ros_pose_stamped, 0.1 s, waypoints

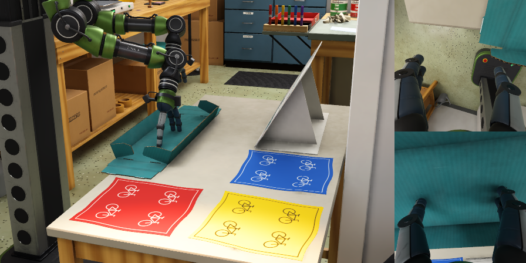R 476 -95 16, 0 1 -100, 0 100 1, 126, tips 0 -75 145, 12 74 147, -12 74 147. L 355 292 64, 0 23 -97, 0 -97 -23, 126, tips 0 75 146, 12 -74 147, -12 -74 147. Base. Camera 1119 -1644 621, -31 89 -34, 95 33 -1
right_pose: {position: {x: 0.4758, y: -0.0954, z: 0.0162}, orientation: {x: -0.002, y: 1.000, z: 0.003, w: 0.001}}
right_gripper: {position: 0.1261}
right_thumb: {thumb_x: 0.0000, thumb_y: -0.0750, thumb_z: 0.1453}
right_index: {index_x: 0.0115, index_y: 0.0743, index_z: 0.1467}
right_middle: {middle_x: -0.0115, middle_y: 0.0742, middle_z: 0.1465}
left_pose: {position: {x: 0.3547, y: 0.2921, z: 0.0635}, orientation: {x: -0.993, y: -0.001, z: 0.001, w: 0.114}}
left_gripper: {position: 0.1261}
left_thumb: {thumb_x: 0.0000, thumb_y: 0.0754, thumb_z: 0.1456}
left_index: {index_x: 0.0115, index_y: -0.0741, index_z: 0.1465}
left_middle: {middle_x: -0.0115, middle_y: -0.0740, middle_z: 0.1467}
base: {forward: 0.0000, left: 0.0000, turn_left: 0.000}

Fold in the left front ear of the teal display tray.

right_pose: {position: {x: 0.4754, y: -0.0958, z: 0.0111}, orientation: {x: -0.002, y: 1.000, z: 0.004, w: -0.002}}
right_gripper: {position: 0.1183}
right_thumb: {thumb_x: 0.0000, thumb_y: -0.0708, thumb_z: 0.1471}
right_index: {index_x: 0.0115, index_y: 0.0705, index_z: 0.1478}
right_middle: {middle_x: -0.0115, middle_y: 0.0694, middle_z: 0.1484}
left_pose: {position: {x: 0.3567, y: 0.2843, z: 0.0471}, orientation: {x: -0.994, y: -0.001, z: 0.002, w: 0.114}}
left_thumb: {thumb_x: 0.0000, thumb_y: 0.0744, thumb_z: 0.1452}
left_middle: {middle_x: -0.0115, middle_y: -0.0732, middle_z: 0.1463}
base: {forward: -0.0002, left: 0.0000, turn_left: 0.000}
